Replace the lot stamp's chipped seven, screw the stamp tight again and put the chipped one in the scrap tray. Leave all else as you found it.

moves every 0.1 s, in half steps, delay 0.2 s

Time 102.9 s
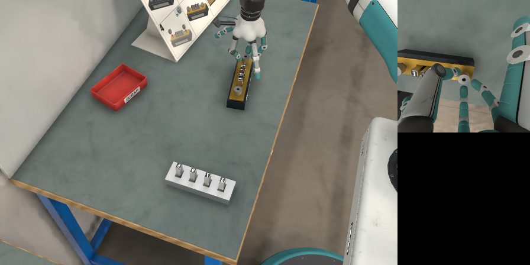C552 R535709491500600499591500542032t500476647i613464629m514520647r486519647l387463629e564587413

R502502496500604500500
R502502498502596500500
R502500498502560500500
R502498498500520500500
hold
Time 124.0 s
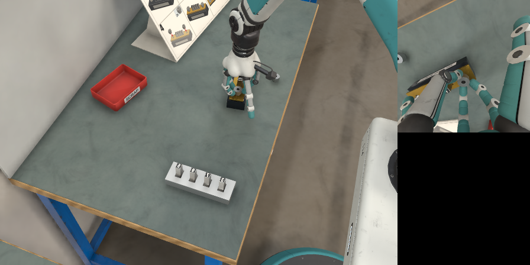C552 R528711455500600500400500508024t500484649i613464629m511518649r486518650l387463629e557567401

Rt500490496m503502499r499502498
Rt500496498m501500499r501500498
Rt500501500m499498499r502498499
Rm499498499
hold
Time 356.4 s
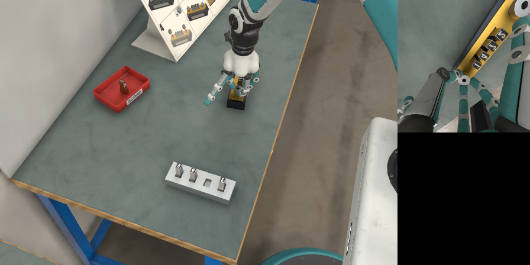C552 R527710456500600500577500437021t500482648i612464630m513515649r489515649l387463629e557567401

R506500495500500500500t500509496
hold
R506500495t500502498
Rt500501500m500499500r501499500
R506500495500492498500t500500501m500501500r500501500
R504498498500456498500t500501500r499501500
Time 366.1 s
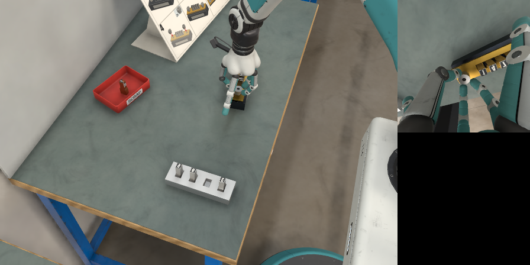C552 R527710456500600500600500501026t500480648i612464630m513517648r487517648l387463629e557566401

R500498498500402500500t500498499
R500498498500402500500t500501500m499500499
R502498498500402500500
R502498498500402500500m499500499
R502498498500402500500
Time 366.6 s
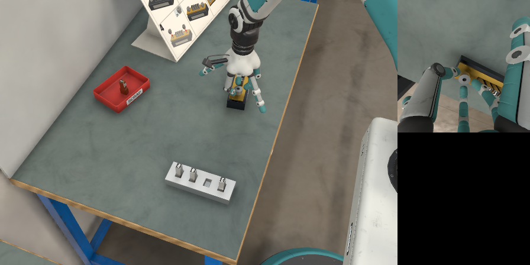C552 R527710456500600500558500582033t500476646i612464630m514520647r485519647l387463629e557566401

R502498498500402500500
R502498500500400500500
R502498500500400500500
R500498500500402500500
R500496498500402500500
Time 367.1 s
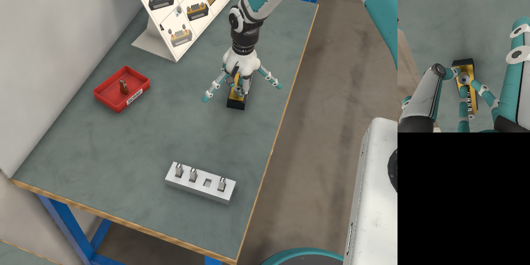C552 R527710456500600500467500595032t500476647i612464630m514519646r485519647l387463629e557566401

R502496498500402500500
R502498498500402500500
R502498500500402500500
R502498500500402500500
R502498498500402500500
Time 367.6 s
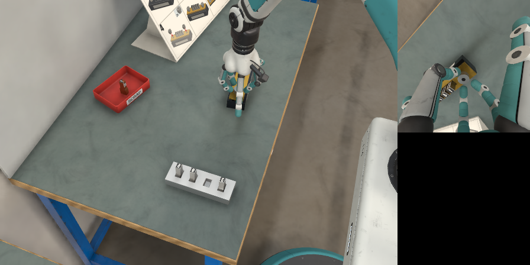C552 R527709456500600500404500529032t500476647i612464630m514519646r485519647l387463629e557566401

R502498496500402500500
R500498496502402500500
R500500498502402500500
R502500498500402500500
R502502498500402500500
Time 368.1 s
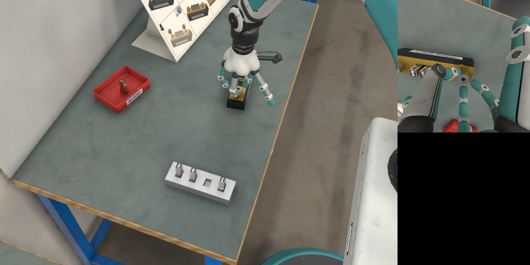C552 R527709456500600500420500440032t500476647i612464630m514519646r485519647l387463629e557566401

R502502498500402500500
R502502498500402500500
R502502498500408500500
R502500498500442500500
hold
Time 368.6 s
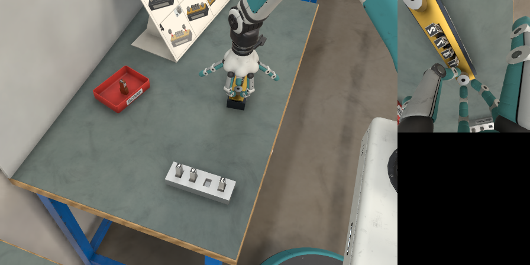C552 R527711456500600500501500400032t500476647i612464630m514519646r485519647l387463629e557567401

hold
hold
Rt500504500m499498500r502498500
hold
Rm499498500
Rt500504500m499498500r502498500
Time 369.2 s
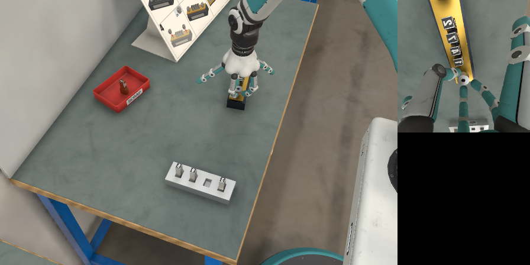C552 R527711456500600500517500401030t500478647i612464630m513519646r486519647l387463629e557567401

Rt500504500m499498500r502498500
Rt500504500m499498500
Rt500505500m498498500r501498500
Rm498498500r501498500
Rt500505499r501498500
Rt500507498m499498500
Rt500509496r501498500
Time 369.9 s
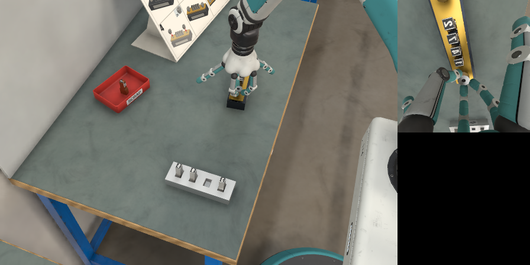C552 R527710456500600500517500401022t500482649i612464630m511516647r489516647l387463629e557567401

R502500496t500511494m499497500
R502500496500506500500r501497500
R501500494500542500500t500511494
R501500494500580500500t500511494
R501500494500596500500
R501500494500598500500
R501500492500600500500
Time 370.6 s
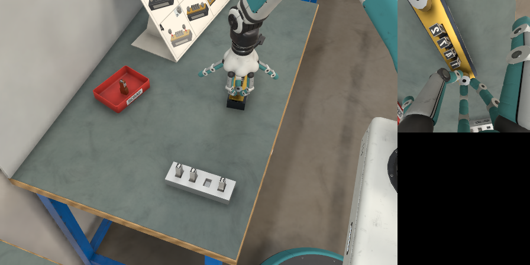C552 R527711457500600500486500401021t500484648i612464630m513516648r489516649l387463629e557567401

R501500494500600500500
R499500494500600500500
R499498494500600500500
R499498494500600500500
R497498494500600500500
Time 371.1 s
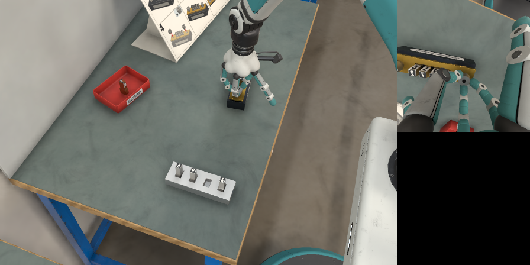C552 R528711456500600501412501452021t500484647i612464630m512516648r488516649l387463629e557567401

R498498496500600500500
R498498496500600502500
R500498496500600502500
R500498498500600500500
R500498498500600500500
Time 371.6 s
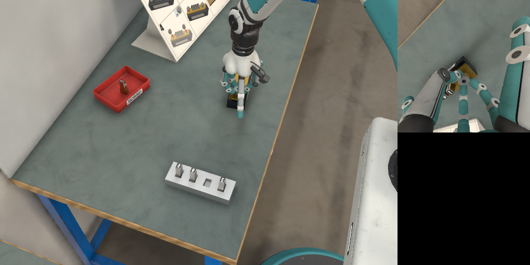C552 R528711456500600500410500543021t500484647i612464630m512516648r488516649l387463629e557567401

R500498498500598500500t500502499
R500498500500598500500t500503499
R500498500500598500500
R502498498500598500500t500506498
R502498498500598502500t500507497
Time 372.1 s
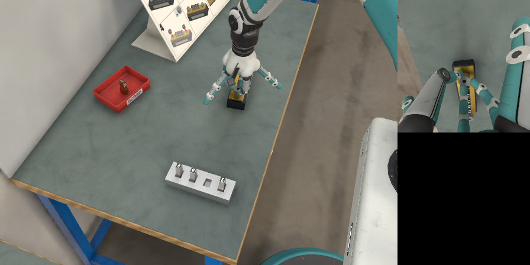C552 R527711456501600500482500598022t500484648i612464630m513516649r488516649l387463629e557567401

R502498498500600502500t500509496m497498499r501497499
R502498498500600500500
R502498498500598500500
R502498498500598500500
R504498498500598500500
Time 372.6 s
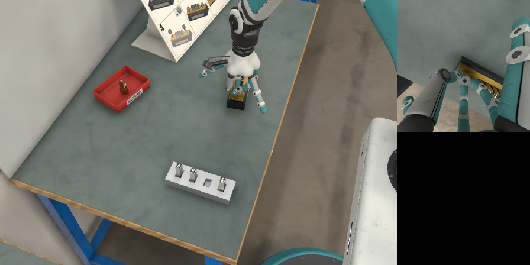C552 R527711456500600500570501572022t500485648i612464630m513516649r488516649l387463629e557567401

R504498498500598500500
R504498498500598500500
R506498495500598498500t500502498
R506500495500598498500
R506500495500592500500t500503497
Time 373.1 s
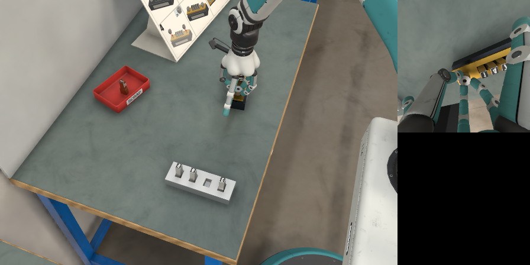C552 R527711456499600500599501486022t500484648i612464630m514516649r488516649l387463629e557567401

R504498496500558500500t500507496
Rt500510495r502499499
Rm497500499
hold
Rt500502499m498500499
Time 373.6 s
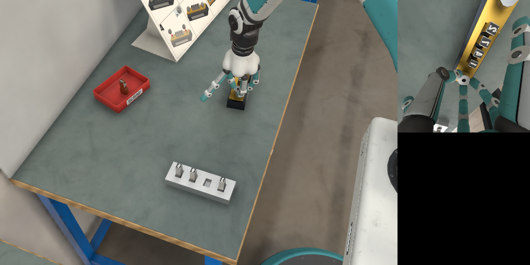C552 R527711456500600500572500430021t500482647i612464630m513515649r488515649l387463629e557567401

Rt500501500m499499500r500499500
R504498496500492500500t500499500m500499500r499500500
R504496496500458500500m501500500
R502496496500420500500t500500499m501501500r499501500
R500496498500404500500t500500499m501502500r499502500
R500494498500402500500t500498499m502503500r498503500
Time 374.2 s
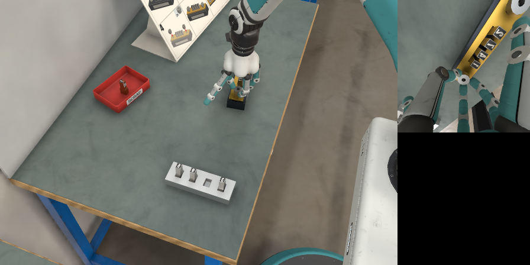C552 R527711456500600500585500447024t500480648i612464630m513515649r488515649l387463629e557567401

R502494498500402500500t500494499m503505499r497506499
R502494498500400500500t500495499m501503498r498504498
R502496498500400500500t500498500
R500496498500402500500m499500499r500500499
R500498498500402500500t500501500
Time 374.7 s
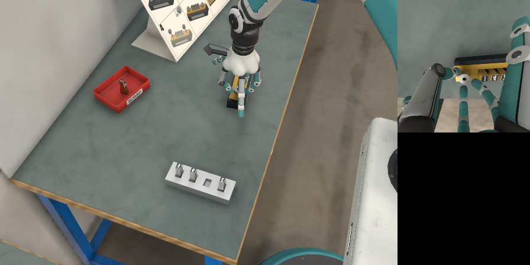C552 R527710456500600500592500538033t500475647i612464630m515519647r485520647l387463629e557566401

R502498498500402500500m499500500r501499500
R502498498500402500500
R502496500500402500500
R502496500500402500500
R502498498500402500500
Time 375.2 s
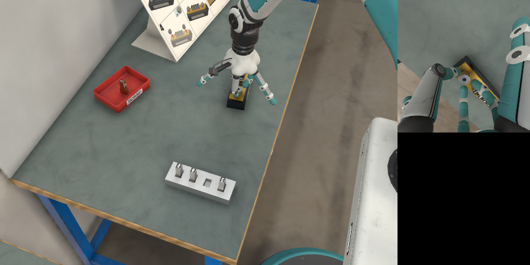C552 R527710456500600500523500597032t500476647i612464630m514519647r486519647l387463629e557566401

R502498498500402500500
R500498498500402500500
R502498498500402500500
R502498498500402500500
R502498498500402500500
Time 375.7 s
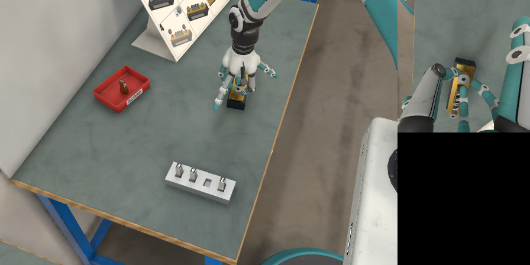C552 R527709456500600500435500576032t500476647i612464630m514520647r486519647l387463629e557566401

R502498500500402500500
R502498500500402500500
R502498498500402500500
R502498496500400500500
R500498496502400500500
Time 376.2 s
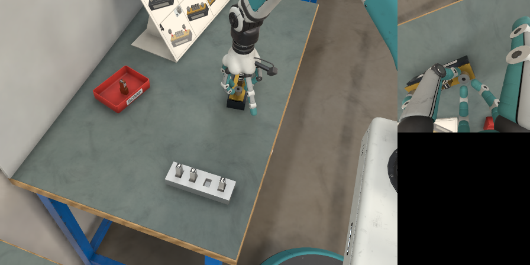C552 R528709456500600500400500493032t500476647i612464630m514520647r486519647l387463629e557566401

R500500498502402500500
R502500498500402500500
R502500498500402500500
R502502500500402500500
R500502498500402500500
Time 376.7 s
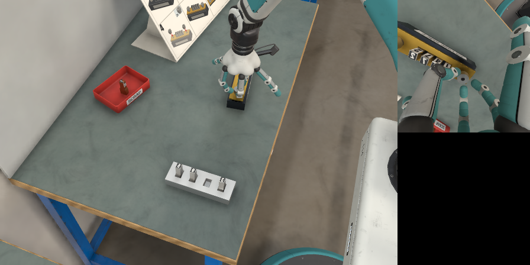C552 R527710456500600500448500415032t500476647i612464630m514520647r486519647l387463629e557566401

R500502498500410500500
R502500498500444500500
R502498498500480500500
hold
R502498498
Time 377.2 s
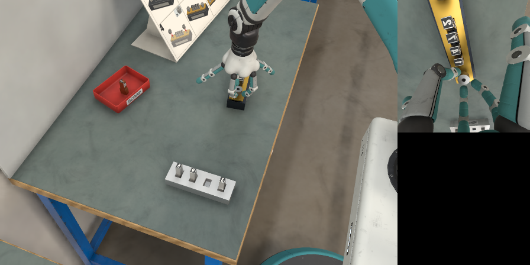C552 R527711456500600500517500402032t500476647i612464630m514520647r486519647l387463629e557567401

Rt500504500m498498500r502498500
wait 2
Rt500504500m499498500r501498500
Rt500504500m499498500r501498500
Rt500504500m499498500r501498500
Rt500505500m499498500r502498500
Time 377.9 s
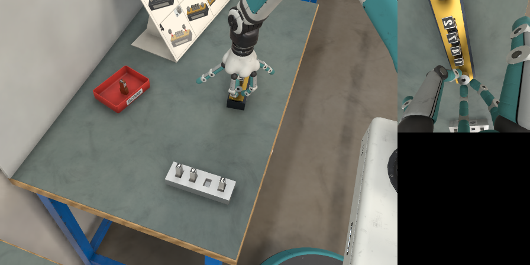C552 R527711456500600500517500402025t500480647i612464630m512517647r488517647l387463629e557567401

Rm498498500r502498500
Rt500505499
Rt500507498m499498500r501498500
Rt500509496r501497500
Rt500511494m499497500
Rr501497500
R502500496500506500500m499497500
R501500494500532500500t500511494r501497500
R503498494500558500500
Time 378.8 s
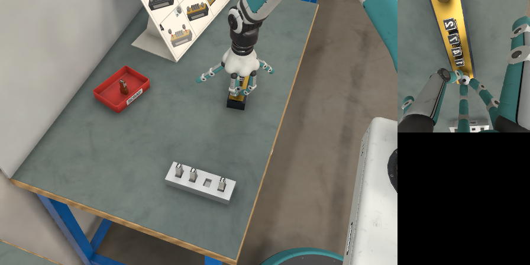C552 R527711456500600500517500402021t500484648i612464630m512516649r489515649l387463629e557567401

R503498494500570500500
R503500494500574500500
R501500494500574500500
R501498492500574500500
R501498492500574500500
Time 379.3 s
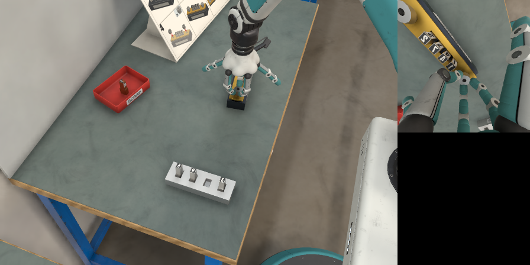C552 R527711457500600501467501405021t500484648i612464630m512516649r488515650l387463629e557567401

R499500494500574500500
R499498494498574500500
R499498494500574500500
R499498494500574500500
R499498494500574500500
